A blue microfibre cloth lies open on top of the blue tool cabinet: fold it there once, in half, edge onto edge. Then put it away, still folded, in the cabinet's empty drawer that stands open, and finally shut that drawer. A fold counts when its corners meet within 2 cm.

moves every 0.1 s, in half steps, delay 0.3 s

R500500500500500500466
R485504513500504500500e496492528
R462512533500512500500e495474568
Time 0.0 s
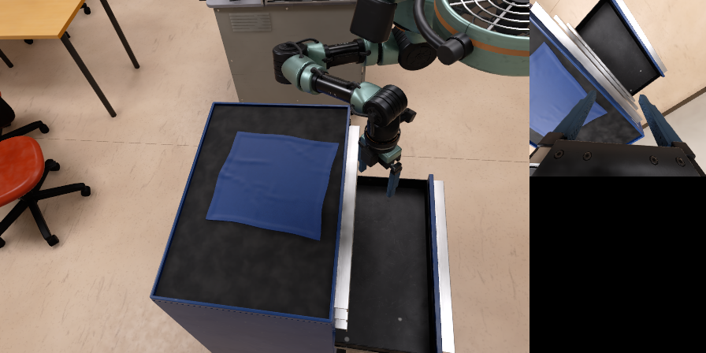C555 R540714386500600500557500418080e496669445

R440518554500518500500e499466600
R427520565500520500500e502490612
R423522567500522500500e506518607
R421524567500522500500e515524599
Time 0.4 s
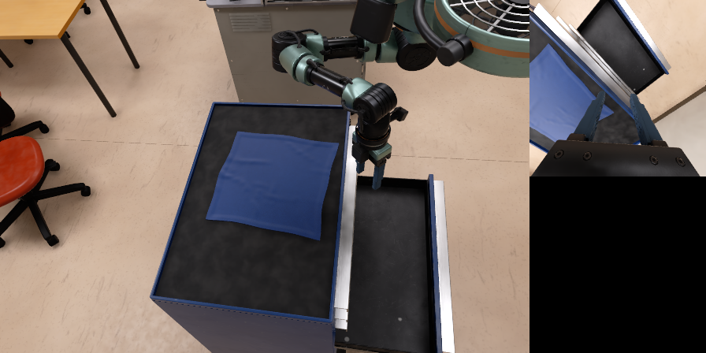C555 R534716391500600500552500415046e496667452

R421524569502522500500
R421522569502522500500
R423522567500522500500
R421524567500524502500e533518571
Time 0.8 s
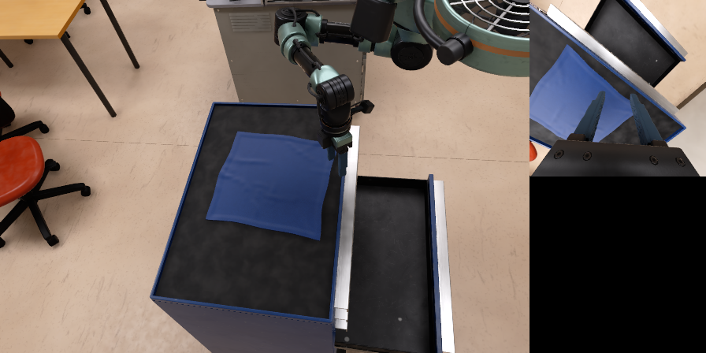C555 R516721406500600499537499407046e497668476

R421524569502524502500e534510563
R421522569502522500500
R421522567500522500500
R421524567500522502500
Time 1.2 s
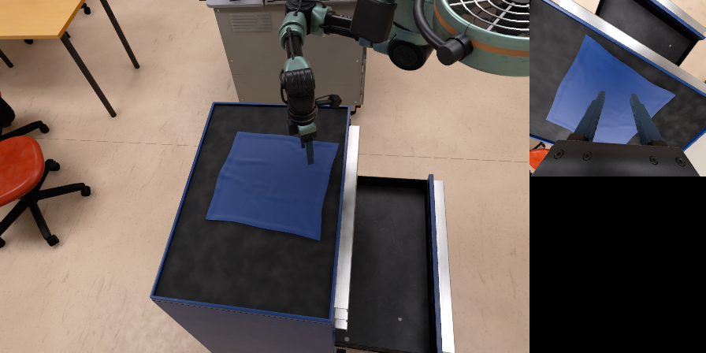C555 R499726421500600500520500402046e504673494

R423524567502522502500e522506528
R423522567502522502500
R421522569500522502500
R421524569500524500500
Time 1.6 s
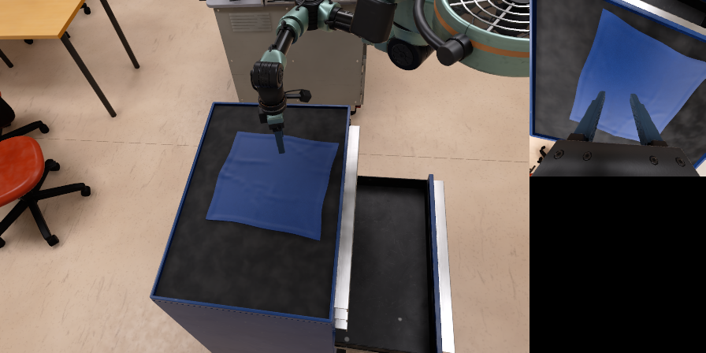C555 R481732436501600500503499400046e511677504

R425522563502524500500
R432520557502524502500e498500498
R445532546500520502500
R457552537
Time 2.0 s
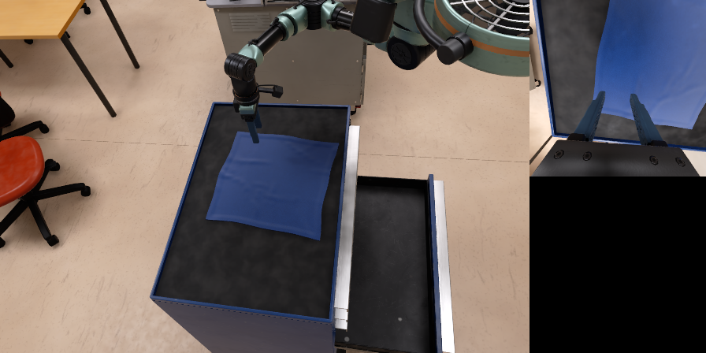C555 R464737452501600500484500401046e514680507

R472562522
R489556507
R500536500
R500514498
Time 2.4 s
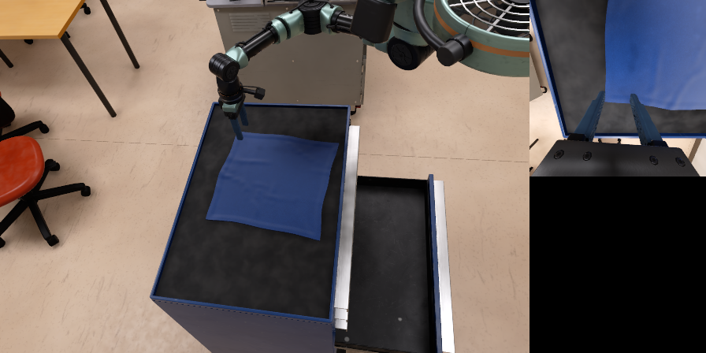C555 R452746462501600500474500404046e513683506

hold
hold
hold
R500502500500502500500
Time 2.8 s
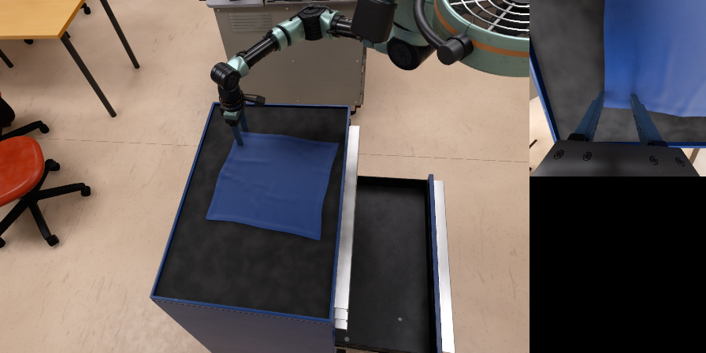C555 R452753462500600500474500403046e513687506

R500504502
R500508500
R500508500
R500508500
R500510500
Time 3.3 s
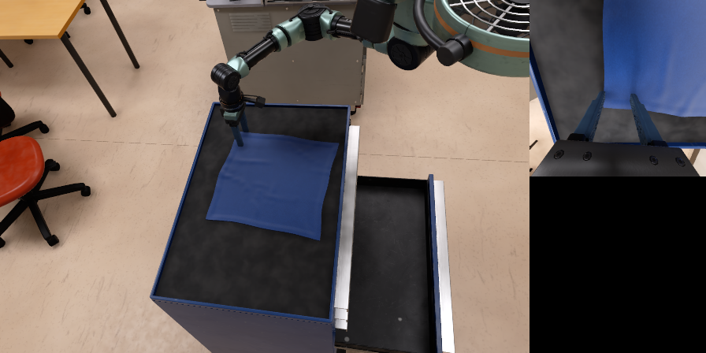C555 R452753462500600500473500404046e513688506

R500512500e500498500
R500500500
hold
hold
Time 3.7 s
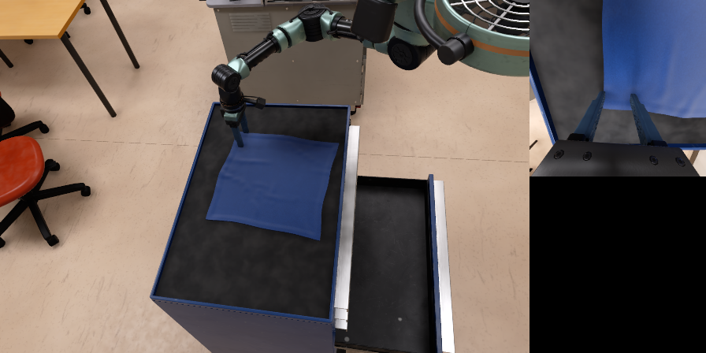C555 R452754462500600500473500404046e513688506

hold
hold
hold
R500502500500500500490
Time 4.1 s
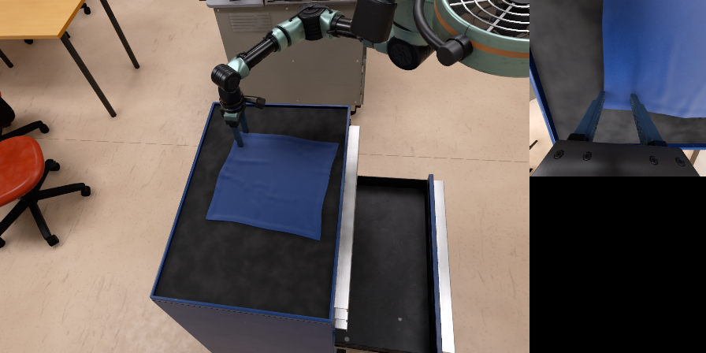C555 R452754462500600500473500404046e513687506

R500504500500500500490
R500504500500500500490
R500504500500500500490
R500504500500500500490
R500504502502500500490
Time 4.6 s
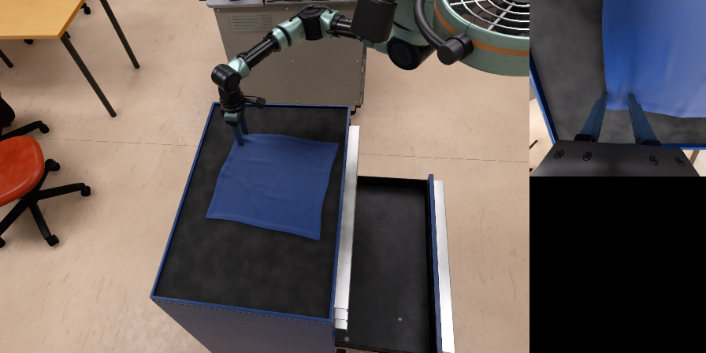C555 R452754462500600500473500404036e513687506

R500504502502500500491
R500506500500500498492
R500506500500500498495
R500504500500500500495
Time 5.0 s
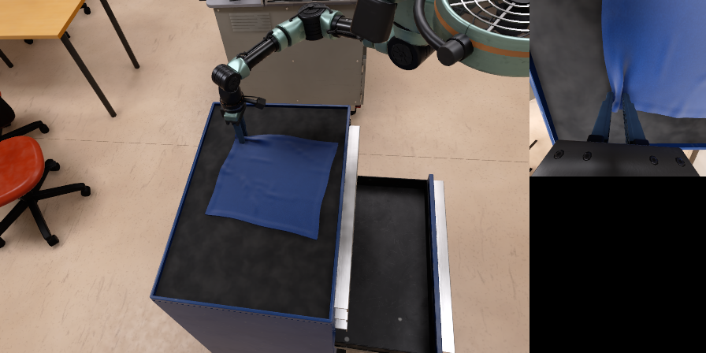C555 R452754462499600500473500404017e513687506

R500506500
hold
hold
hold
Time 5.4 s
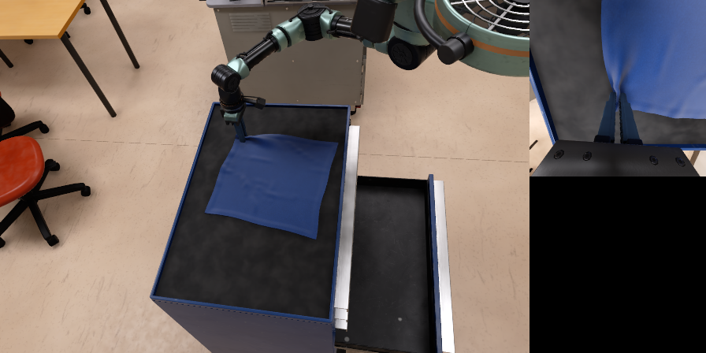C555 R452754462500600500473500404006e513687506

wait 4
R498478496
R497448492
R493426481
R490420469
R483426453500502502500e472456468
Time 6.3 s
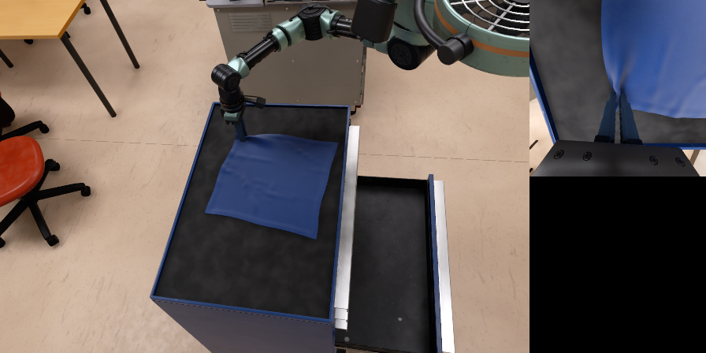C555 R452752461500600500473500404006e513687506

R476436438
R473450428498504502500
R471462422498504504500
R470478420500502504500
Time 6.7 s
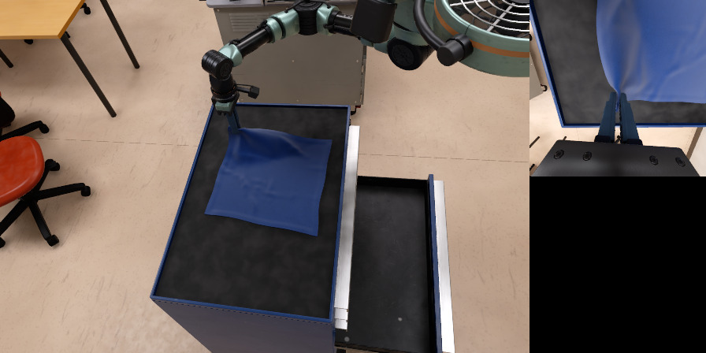C555 R449736455499600500472500404006e509678501

R470496416500502504500
R470520418498504504500e475502430
R471538422498504504500e482510437
R473550428498502504500
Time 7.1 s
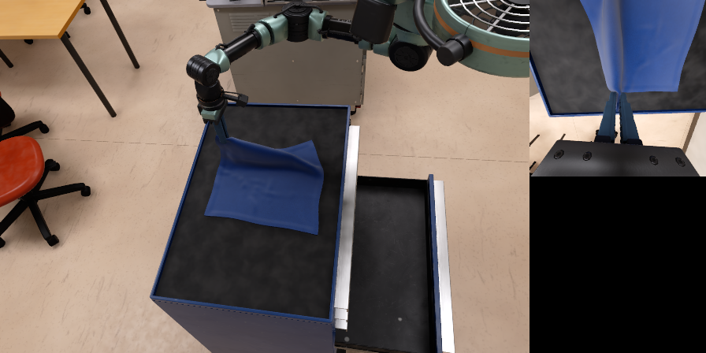C555 R443727438498600499470499405006e501674487

R475560434500502504500
R480566446500502504500
R485564457
R488552469
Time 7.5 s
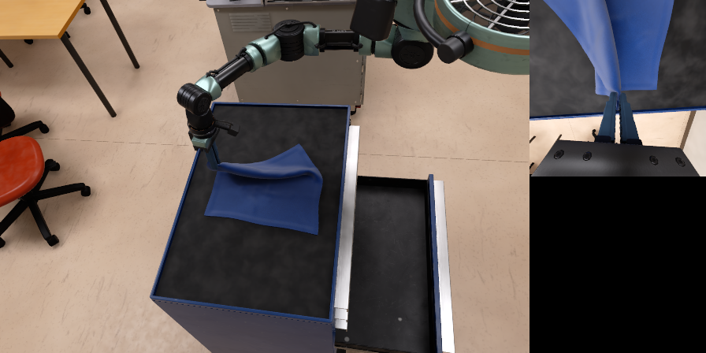C555 R437734420496600498468497405005e496676471

R491538479
R497520490
hold
R500500500
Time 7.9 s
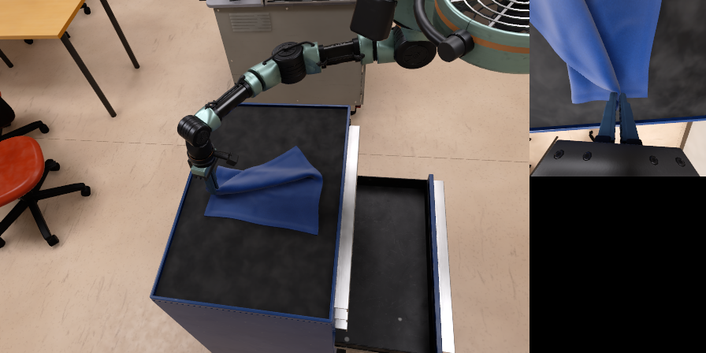C555 R433747410494600498467497406005e495683459

hold
R500500500500500500540
hold
hold
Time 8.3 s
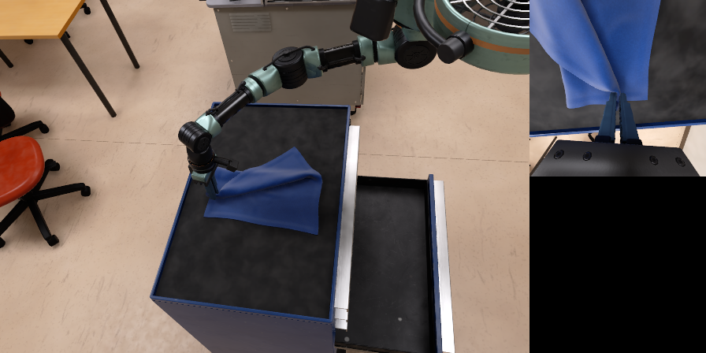C555 R433750409494600498467496406005e495684457

hold
hold
hold
R500496500
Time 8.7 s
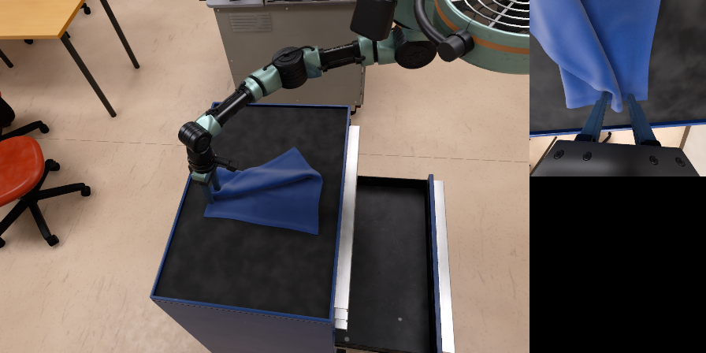C555 R433750409494600498467496406042e495684457

R500476500
R504454502
R525448514
R550456530500498498500
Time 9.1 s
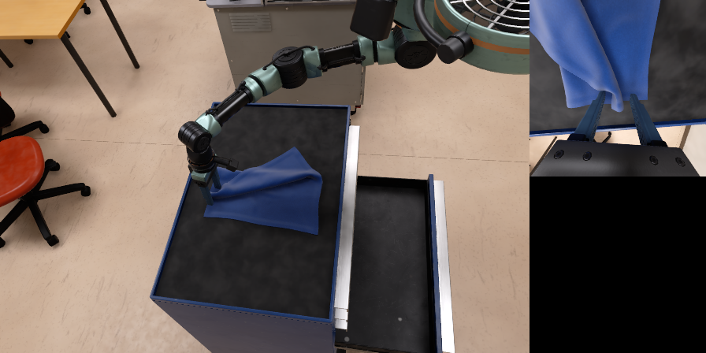C555 R433749409494600498467496406045e495684457

R571474541500496496500e512496589
R585496548500494496500e519506596
R589506550502494496500e526512590
R589508550502496496500e530514582
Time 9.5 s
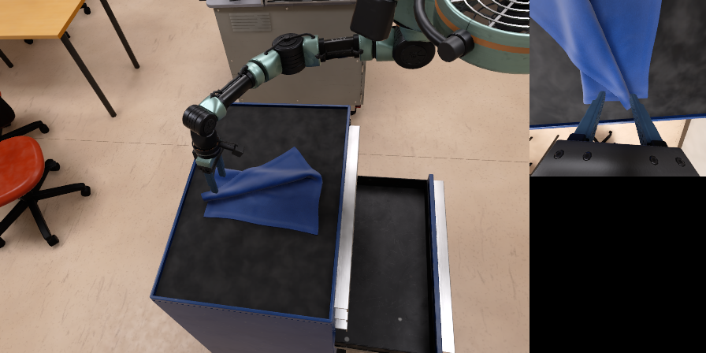C555 R440739413494600498468496405045e495680466

R589508552500496494500e535510579
R591508553500496494500
R591506551502496494500
R589508550502496494500
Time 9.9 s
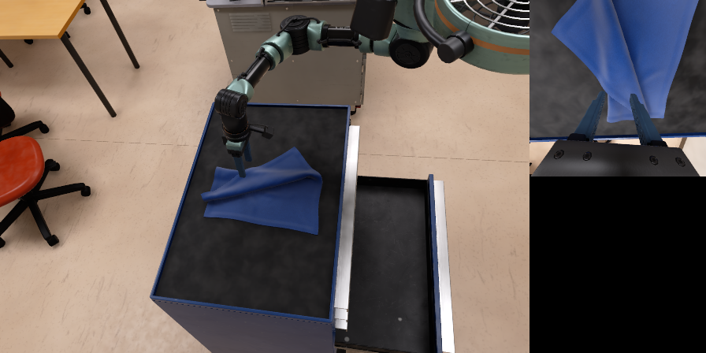C555 R460739424496600499472498404045e501682487

R587512548500494494500e548510562
R583518546e550508558
R556538532502498496500
R527556514
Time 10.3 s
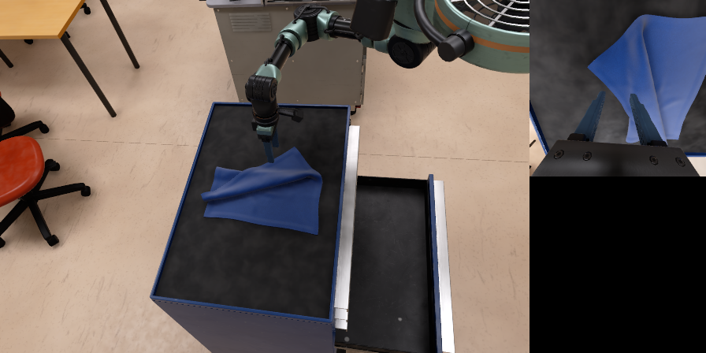C555 R479741436498600499475499403045e510685502

R510550503
R502532500
R500522500
R500518500
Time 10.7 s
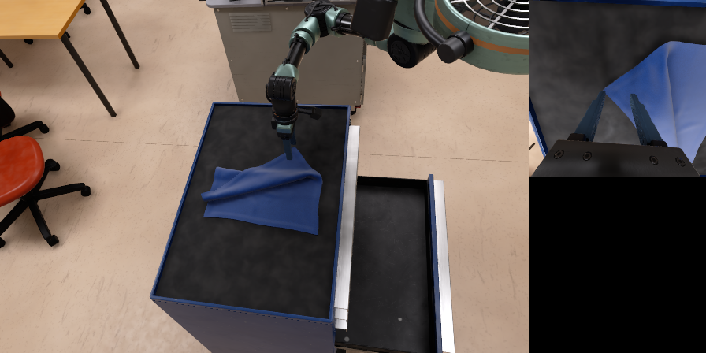C555 R489750441500600500477500403045e518689511

R500510500
hold
hold
R500506500500500500490
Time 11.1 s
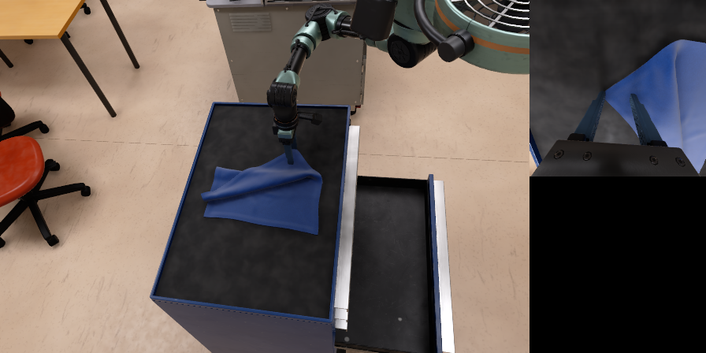C555 R489754441500600500477500403045e519692510

R500506500500500500490
R500506502500500500490
R500506502502500498490
R500506500502500498490
R502506500500500500490
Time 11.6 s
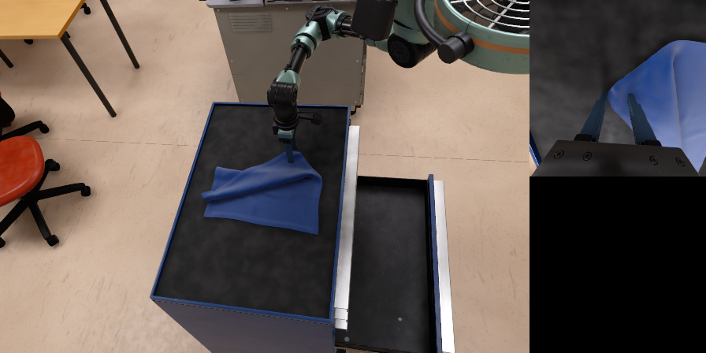C555 R489754441500600500477500403036e519692511

R502504500500500500490
R502506502502500498492
R500506500502500498492
hold
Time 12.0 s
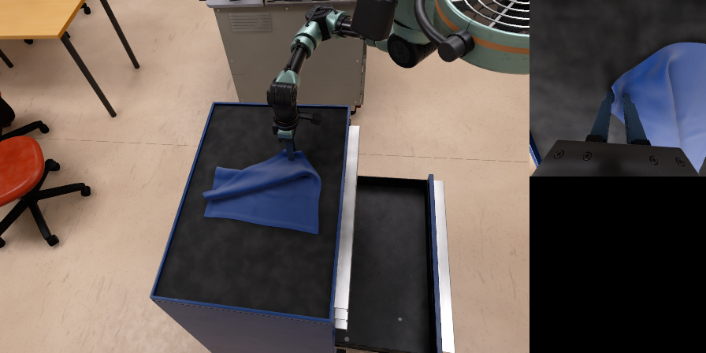C555 R489754441500600500477500403016e519692511

R500506502500500500500
hold
hold
hold
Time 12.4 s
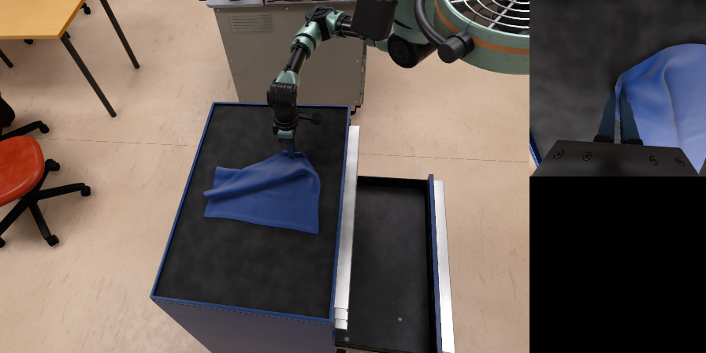C555 R489754441500600500477500403007e519692510

hold
hold
hold
hold
R500504500
hold
R500506502
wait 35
R503478492502498500500
R503448482502496500500
R504430468500492500495
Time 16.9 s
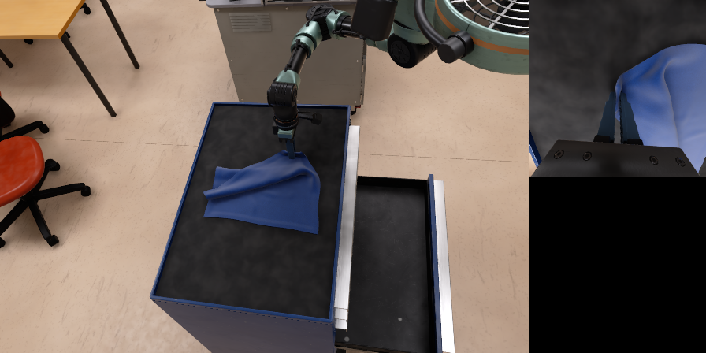C555 R489754441500600500477500403007e519692511

R505424458500488500500
R506428448502480500500e457450459
R508438438500472498500e456430449
R509450432500468498500e458442447
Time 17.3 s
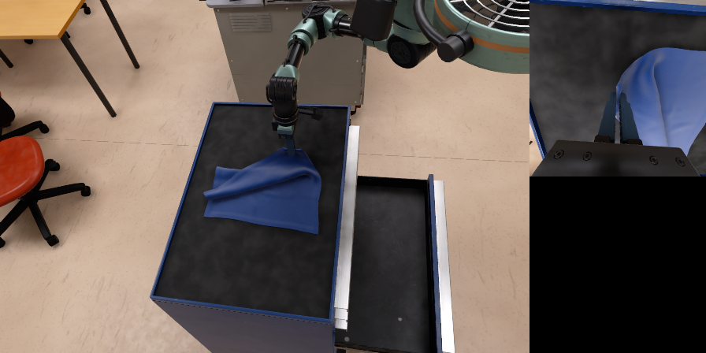C555 R490744437500600500480500402004e515688508

R509462430500466500500
R509482424498466500500
R510500418498466500500
R510524422500466500500e471506430
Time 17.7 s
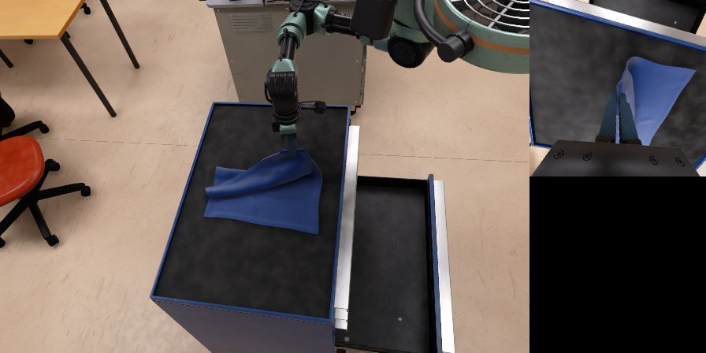C555 R492730424500600501500501400004e506676497

R509542428500468500500e477510434
R507550432498468502500
R507554434498470502500
R508558438500476500500
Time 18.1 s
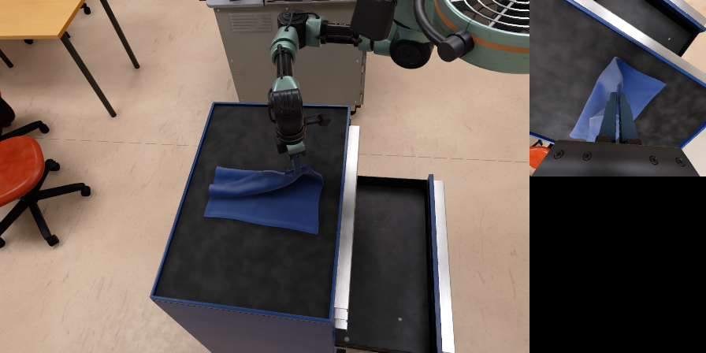C555 R494730407500600501526501403004e498675481

R508558446500484500500
R505548460498490502500
R504536472498492500500
R501520486
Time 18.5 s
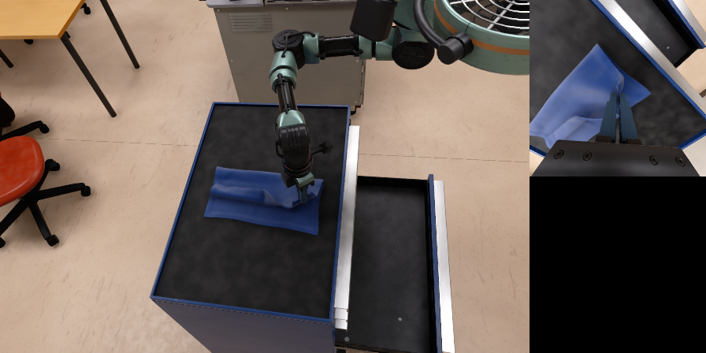C555 R496742392500600501546501411004e495681467

hold
R500500500
hold
R500498500500500500540
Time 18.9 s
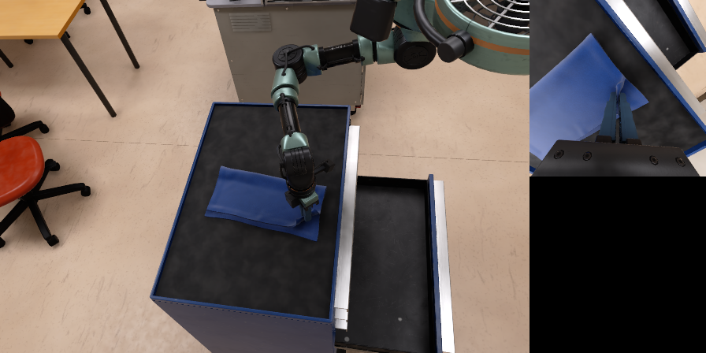C555 R497750386500600501551501414004e495685460

R500500500500500500540
R500500500500498500536
hold
hold
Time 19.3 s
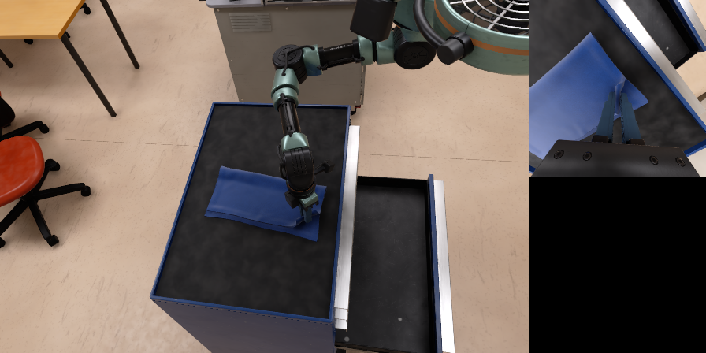C555 R497750386500600501550501414017e495685460

hold
R500496500
R500478500e498480500
R500460500
R500454500
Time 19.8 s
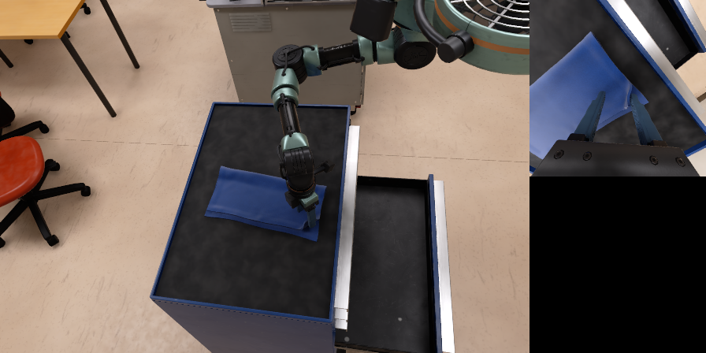C555 R497750386500600501551501414046e495685460

R500458500
R500476500
R500492500
hold
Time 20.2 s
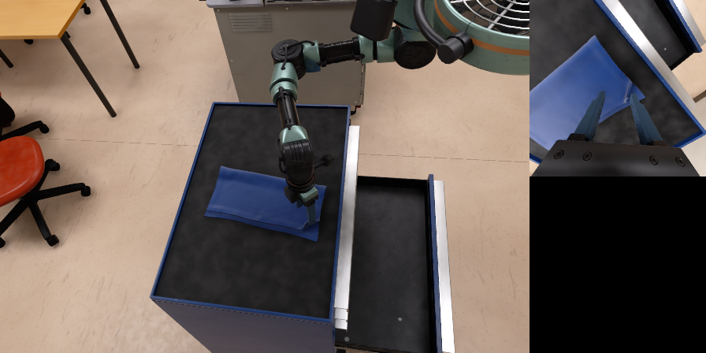C555 R496743386500600501551501414046e495681460

hold
R502506506500486500500
R503510512500470500500
R505514518498458500500
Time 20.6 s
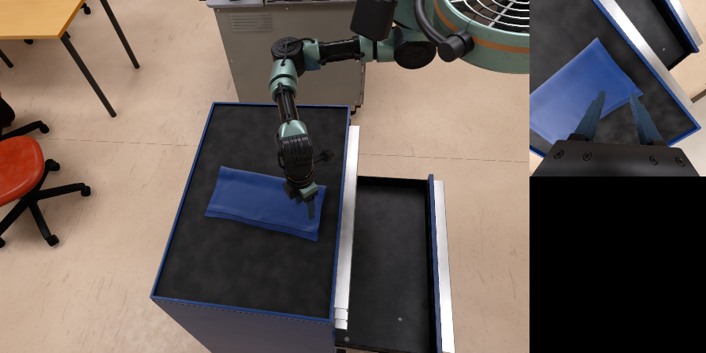C555 R497739386500600501551501414046e495679460

R506516523498450500500
R506518525500446500500e502500522
R508518523500446500500
R507518519500452500500
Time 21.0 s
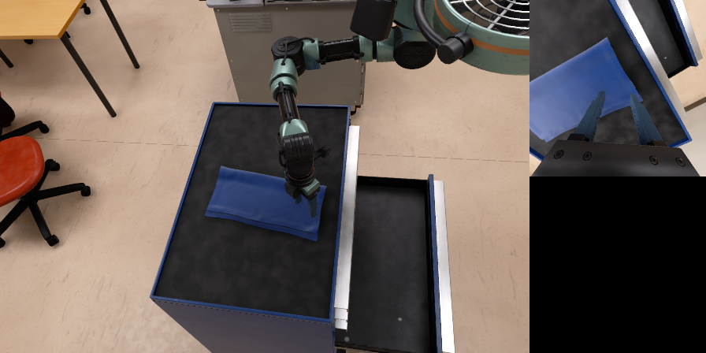C555 R497741388500600500567500426046e495681463

R505522514500460500500
R501528508500476500500
R502532504
R500528502
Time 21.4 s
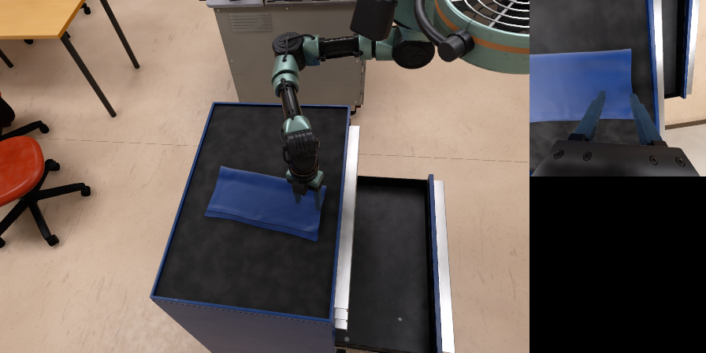C555 R499745393500600500591500458046e496682468

R500520500
hold
R500502500
hold
